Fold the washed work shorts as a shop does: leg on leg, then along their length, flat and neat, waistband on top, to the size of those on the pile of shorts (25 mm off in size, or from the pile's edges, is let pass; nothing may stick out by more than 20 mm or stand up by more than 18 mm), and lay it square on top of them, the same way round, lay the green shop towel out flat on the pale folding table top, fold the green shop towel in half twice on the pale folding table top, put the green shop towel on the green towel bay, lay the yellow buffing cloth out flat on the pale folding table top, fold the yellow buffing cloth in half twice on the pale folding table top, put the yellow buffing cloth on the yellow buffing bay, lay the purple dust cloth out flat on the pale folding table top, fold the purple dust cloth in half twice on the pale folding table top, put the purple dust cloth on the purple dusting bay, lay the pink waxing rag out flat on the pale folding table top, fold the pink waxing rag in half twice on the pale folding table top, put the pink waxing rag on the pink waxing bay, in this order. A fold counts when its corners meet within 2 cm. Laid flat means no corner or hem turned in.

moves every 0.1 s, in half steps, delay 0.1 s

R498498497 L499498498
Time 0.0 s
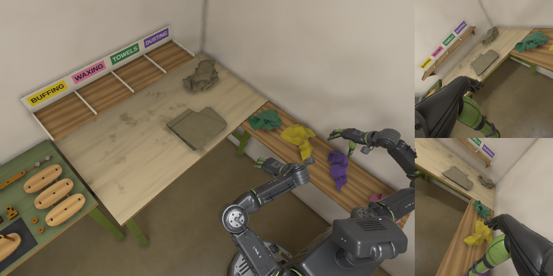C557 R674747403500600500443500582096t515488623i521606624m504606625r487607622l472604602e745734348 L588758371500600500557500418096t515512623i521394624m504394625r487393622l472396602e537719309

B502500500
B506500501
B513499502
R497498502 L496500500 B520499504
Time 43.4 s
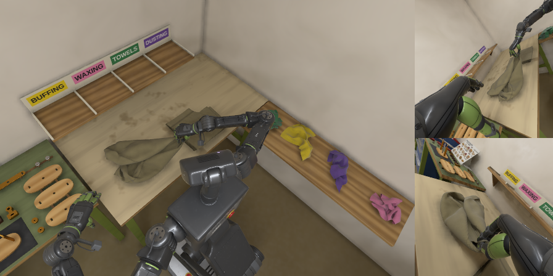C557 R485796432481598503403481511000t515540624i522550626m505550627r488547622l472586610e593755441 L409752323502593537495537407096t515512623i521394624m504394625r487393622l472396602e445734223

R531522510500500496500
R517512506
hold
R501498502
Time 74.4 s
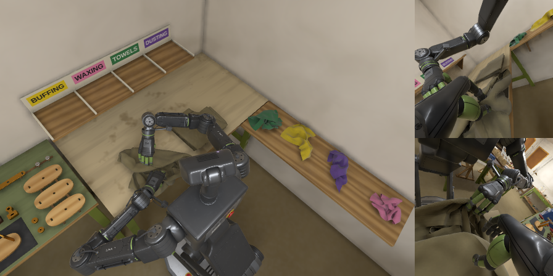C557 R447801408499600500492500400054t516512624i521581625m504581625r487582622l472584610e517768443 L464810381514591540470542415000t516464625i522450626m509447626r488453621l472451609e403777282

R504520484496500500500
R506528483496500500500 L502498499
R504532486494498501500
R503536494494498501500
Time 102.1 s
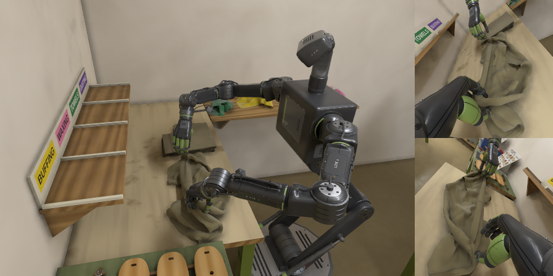C531 R477684532500600500481500402039t515519624i521574625m504574625r488575622l472577609e525646615 L499685440500600500561500421022t516469624i521432626m504431625r487435622l473434609e581631392

R499502502500496500500 L501502498500504500500m499493500r501487500
Lt500507500r501488499
Lm499498499r501492499
Lm499501499
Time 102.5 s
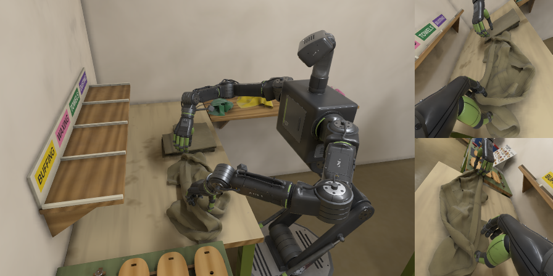C531 R478683532500600500477500403039t515519624i521574625m504574625r488575622l472577609e525646615 L500684441500600500564499423040t515479625i521427626m504422626r487425621l473424609e582631392

Lm499503500r501497500
Lm499505500
L502498501m499506500r501499501
Lm499506499r501499501
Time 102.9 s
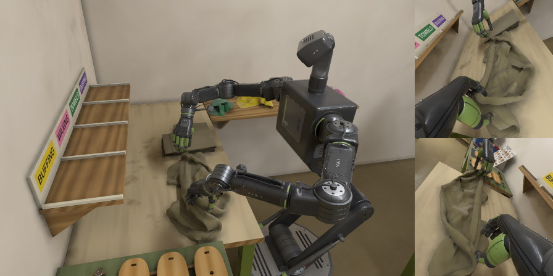C531 R478683532500600500477500403039t515519624i521574625m504574625r488575622l472577609e525645615 L500684441500600500564500423042t515480625i521426626m504421626r487423621l473423609e582631392

Lm499506499r501499501
Lm499506499
Lm499506499r501498501
R504496500500502500500 L504496502500498500500m499506499r501498501
R508494497500506500500 L506494505500494500500m499506498
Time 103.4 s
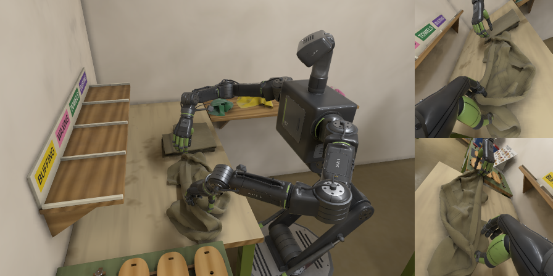C531 R477683532500600500477500403039t515519624i521574625m504574625r488575622l472577609e525645615 L499684441500600500564500423040t515480625i521426626m504425626r487425621l473423609e582631392

R514492494499512502500 L511490510500488500500
R522488488499518502500 L514488516499482502500
R525488486500522500500 L517486520499478502500
R529488483500526500500 L520484523502476501500
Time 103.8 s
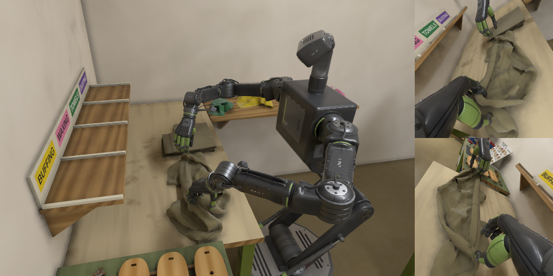C531 R480682530500600500469500405039t515519624i521574625m504574625r488575622l472577609e526645616 L501683443500600500570500429039t515480625i521426626m504426625r488426622l473423609e584629391

R529488483500528500500 L521484524502474501500m498504499
R530486481500528500500 L520484522500472500500
R528486480500526500500 L519484521500472500500r501496500
R530486481500528500500 L519484521500474500500
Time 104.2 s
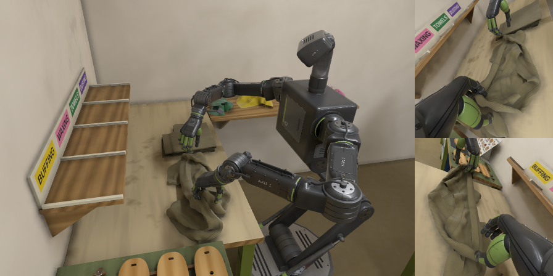C531 R486680526500600500451500413039t515519624i521574625m504574625r488575622l472577609e526644617 L505680447500600500583500444039t515480625i521426626m504427625r487426622l473423609e586627390

R529486483500528500500 L520484522500474500500m499503499
R531484482500528500500 L520484522500472500500
R531484484500526500500 L520486522500472500500e495488502
R528484485500524500500 L520486519500476500500r502497500
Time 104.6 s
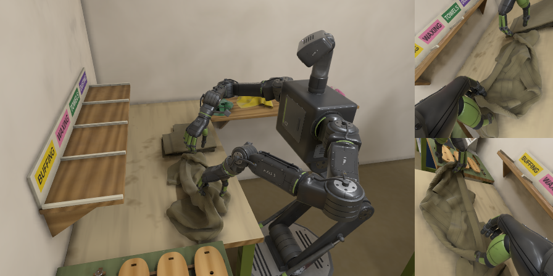C531 R493677522499600500432500427039t515519624i521574625m504574625r488575622l472577609e523644613 L509676452499600500593501464039t515480625i521426626m504427625r487425622l473423609e586625390

R525486486500522500500 L519488516500480500500m499503500
R520488488500518500500 L513490513500484500500r502498500
R513492491500512500500 L508492511500488500500
L504494506
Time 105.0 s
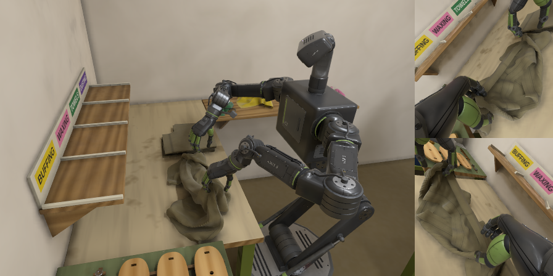C531 R497674519499600500422500438039t515519624i521574625m504574625r488575622l472577609e521644609 L512675455499600500597501478039t515480625i521426626m504427625r487425622l473423609e585624390

Lm498502500
Lr502499500
Lm498502499
hold
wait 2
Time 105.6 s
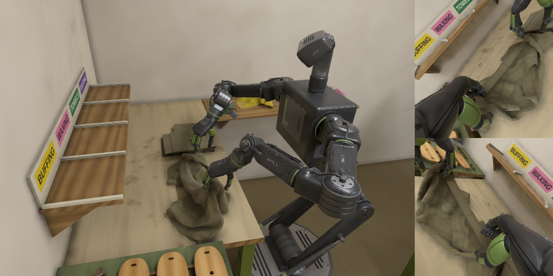C531 R497674519500600500421500439039t515519624i521574625m504574625r488575622l472577609e521644608 L512674456500600500598500479039t515480625i521426626m504427625r487425622l473423609e585624390

Lr502500500
Lt500501500i500499500m498500500r502499500l500499500
R500496504 L504502502500504500500
R497494510499496502500 L506506505500510500500
R495492515498494504500 L512510508500518500500
R495490520496492503500 L513514513500524500500r503499500
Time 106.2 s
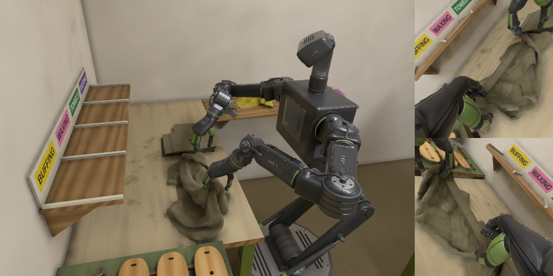C531 R497674520499600500422499438039t515519624i521574625m504574625r488575622l472577609e521644610 L513675456500600500597500476041t515481625i521426626m504426625r487424622l473423609e585625390

R494490521496490503500 L515518514500528500500
R494490521496490503500 L512518515500528500500m498500500
R492488521496490503500e515486528 L515518514500528500500
R489486521496490503500 L517518515500528500500m498501499e503502499
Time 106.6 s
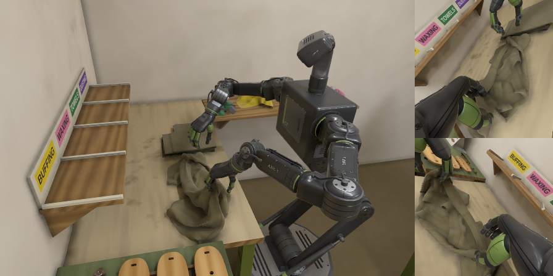C531 R495672524497600497426496433039t515519624i521574625m504574625r488575622l472577609e525643615 L515679459500600500590500457041t515481625i521425626m504425625r487424622l473423609e586626390

R492486521498492504500 L515518514500528500500r503500500
R493486519496492504500 L512516513500528500500
R494492517496492503500 L512516511500524500500
R495492513499494502500 L509508509500518500500r502500500
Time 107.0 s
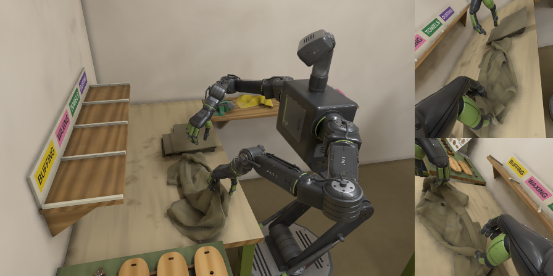C531 R492669528494600494431492428039t515519624i521574625m504574625r488575622l472577609e529640622 L518684462500600499578500437041t515481625i521425626m504425625r488424622l473423609e587628390

R498494508 L506504505
hold
R502498501
Lm499502500
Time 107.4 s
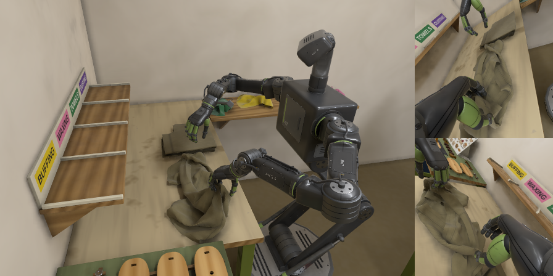C531 R492669529494600494433492426039t515519624i521574625m504574625r488575622l472577609e530640623 L519685463500600500574500433041t515481625i521425626m504425625r488425621l473423609e586628390

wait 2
Lm500510500r500486500l502500501
Lr500484501l502489498
Lr500484500l500486497
Lr500484499l498486497
Lr500484498l497487496
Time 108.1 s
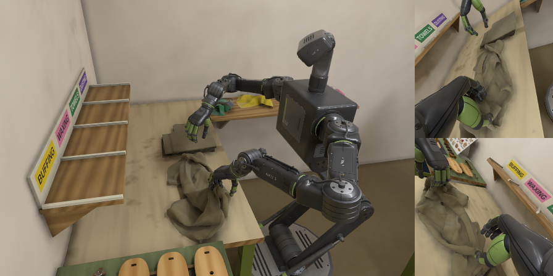C531 R492669529494600494433492426039t515519624i521574625m504574625r488575622l472577609e530640623 L519685463500600500574500433037t515481625i521425626m504433626r487411622l474413608e586628390

Lr499484497l497487495
Lr499484495l497487494
Lr499485495l497488493
Lr499489496l497490493
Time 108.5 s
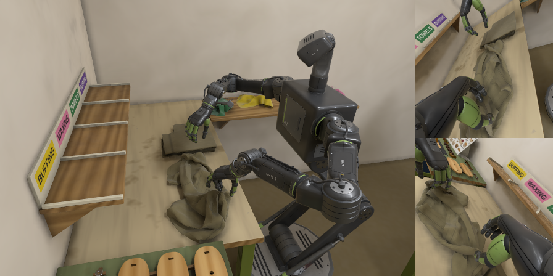C531 R492669529494600494433492426039t515519624i521574625m504574625r488575622l472577609e530640623 L519685463500600500574500433036t515481625i521425626m504435625r486388618l470394601e586628390

Lr500492497l498493495
Lr500494498
Lr500495499
Lr499496499
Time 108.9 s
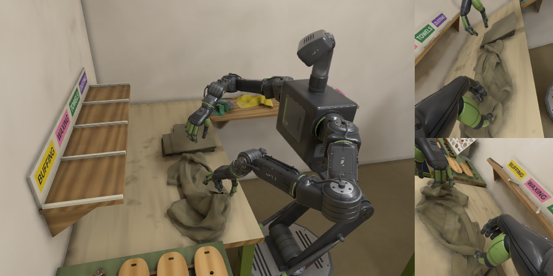C531 R492669529494600494433492426039t515519624i521574625m504574625r488575622l472577609e530640623 L519685463500600500574500433036t515482625i521425626m504435625r486377614l467385595e586628390

Lr500497499
Lr500498499
hold
Li500499500
Lt500505501i500492501m500496501r500505502
Lt500516501i501482501m500483502r500533509l502515509
Lt500525499i502475499m501471502r503575490l507550509
Lt501524497i502478497m502467499r505577457l511571484
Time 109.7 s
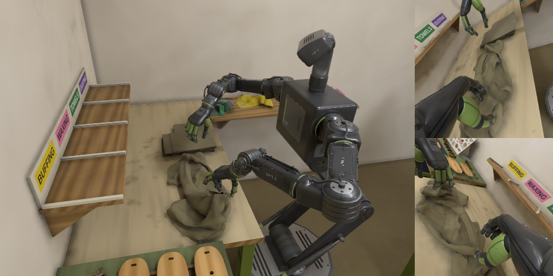C531 R492669529494600494433492426039t515519624i521574625m504574625r488575622l472577609e530640623 L519685463500600500574500433050t515488626i521416627m504429627r485384617l468389598e586628390

Lt501516497m502476497r504546446l508555457
Lm501487498
Ll500503478
hold
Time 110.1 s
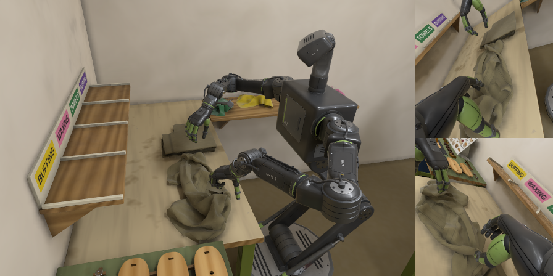C531 R492669529494600494433492426039t515519624i521574625m504574625r488575622l472577609e530640623 L519685463500600500574500433096t515512623i523395624m506395625r490460569l478462567e586628390

Ll500499497
Ll501500499
Rt500499500i500502500
Rt500493501i501509502m500505501r500494498l500498500
Rt500482502i502519502m501515502r500480486l502485497
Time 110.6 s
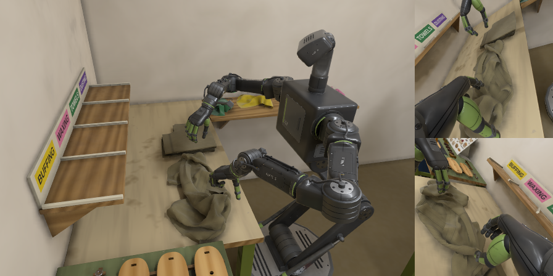C531 R492669529494600494433492426043t515518625i521577626m504575626r488573622l472576609e530640623 L519685463500600500574500433096t515512623i523395624m506394626r490460567l479461560e586628390

Rt500474499i503526499m502525500r502469467l505469484
Rt500477497m502526499r502474454l506466462
Ri501512497r502487464l504480457
Rr501497482l502494473
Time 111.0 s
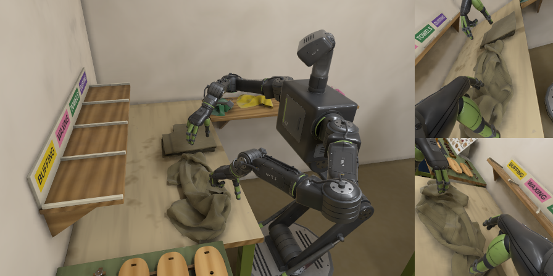C531 R492669529494600494433492426095t515492624i524602625m506602626r490541580l479540580e530640623 L519685463500600500574500433096t515512623i523395624m506394626r490460567l479461560e586628390

Rm500502499l500500491
Rr500500498l500500498
Rr500500498l500500498
Rr500500498
Rr500500498l500500498
Rr500500498
hold
Rr500501499
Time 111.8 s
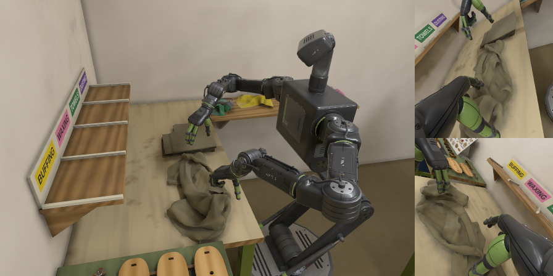C531 R492669529494600494433492426096t515488623i524605624m506606625r490540567l479539560e530640623 L519685463500600500574500433096t515512623i523395624m506394626r490460567l479461560e586628390

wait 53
R508502488500494500500t500510501i500493501m500494500 L504494493t500489502i500508502m500506500
R515508474501488498500t500516501i500485501m500487500 L506488488t500483502i500517502m500512500
R523516463503482499500t500514501i500486501m500487501 L507482481500498500500t499484501m500511500
R530522455503480499500t500512500i500489500m500488500 L508480479500496500500t499489500i501511500m500511500
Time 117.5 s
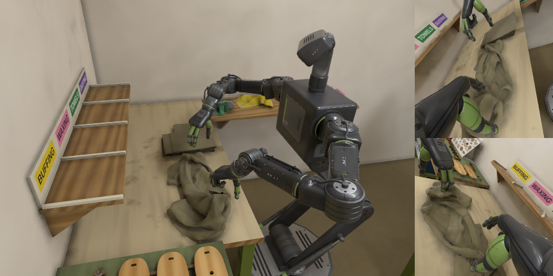C531 R494670526495600495437493422079t515501624i524594626m506597625r490540566l479539560e528640621 L520683461500600499574500433080t516500625i523407626m506402626r490460567l479461560e588628389

R532528449504476497500t500513500i500489500m500488500 L509482478502494501500t500489500i501509500m500511500
R531536448504472497500t500513500i500489500m500488500 L508482475500494500500t500488500i500510500m500512500
R527540455504472497500t500505500i500490500m500488500 L506484479500494500500t500495500i500510500m500512500
R524542465504472497500t500503500i500495500m500495500 L506486483500496500500t500497500i500505500m500505500
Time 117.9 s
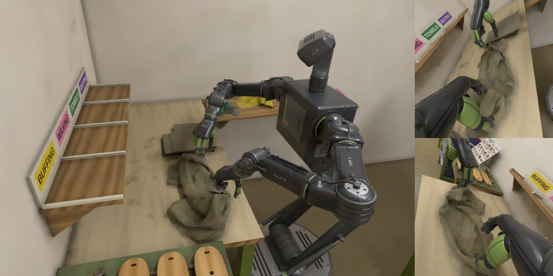C531 R500677515498600497453496412050t515515625i524580626m506582626r490540566l479539560e524644613 L521680456500600500577500436053t515486625i524420626m506416626r490460567l479461560e593626388

R519542476504474497500t500498500i500499500m500499500 L505488489500496500500t500498500i500503500m500505500
R513544484504478497500t501508499i500496499m500497499r500500499l500501499 L502492496500496500500t500497500m500504500
R507546490503486499500t500502500i500499500m500498500r499500500 L500496500i500503499m500503499r500500499l500500499
R504546496500494500500t501508499i500495499m500495499r500500499 L502498501500498500500t501491499i499505499m500506499r500500497l500499498
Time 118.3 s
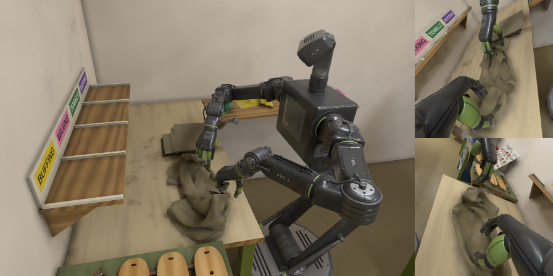C531 R503687510500600500470500405042t515519624i524575625m506577625r490540566l478539560e522649608 L522678454500600500579500439044t515483625i524424626m506423626r490460567l479461560e596626387

R501538498t500498500i500501500m500500501r500500501 L502498501t500499500i500499500m501500500r500500499l500499500
R500528500 Lm500499500r500500501l500500501
R502514501m500501500
Lt500502500
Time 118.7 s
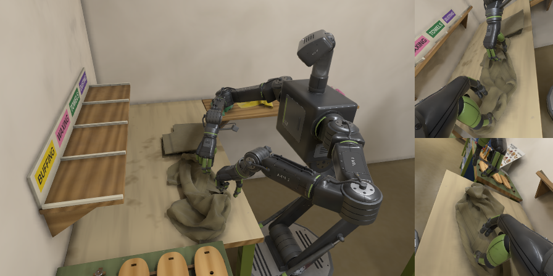C531 R503695509500600500471500404042t515518624i524575625m506576626r490540566l478539559e523653607 L522678453500600500579500439042t515481625i524424626m506424625r490460566l478461560e596626387

hold
hold
R501502503
R502506501
R502510501
